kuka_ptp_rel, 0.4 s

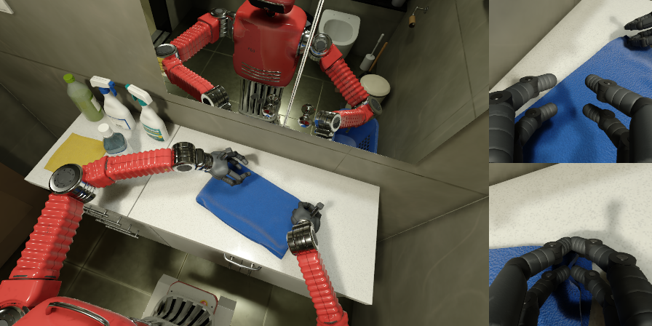R joints 54 57 -33 114 -139 83 -35, 633 -373 40, 70 -11 -70, -26 -96 -11, 0, tips 18 -4 147, 18 6 148, -18 6 148, -18 -7 148. L joints 100 20 -82 83 -93 47 -85, 664 -106 126, 39 -69 -61, -87 -50 0, 29, tips 18 22 147, 18 -22 146, -18 -22 146, -18 22 146. Torso joints 313. Camera 257 -206 922, 48 11 -87, 32 -95 5

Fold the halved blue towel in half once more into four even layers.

R: PTP_REL {A1 2.53, A2 -1.32, A3 -2.89, A4 -0.18, A5 -3.03, A6 3.87, A7 -2.03}
R: GRIP(0.3)
R: SET_thumb({thumb_x 0.0, thumb_y -24.1, thumb_z 10.9})
R: SET_index({index_x 0.0, index_y 33.3, index_z 17.6})
R: SET_middle({middle_x 0.0, middle_y 33.1, middle_z 17.9})
R: SET_ring({ring_x 0.0, ring_y -32.0, ring_z 16.9})
L: GRIP(29.3)
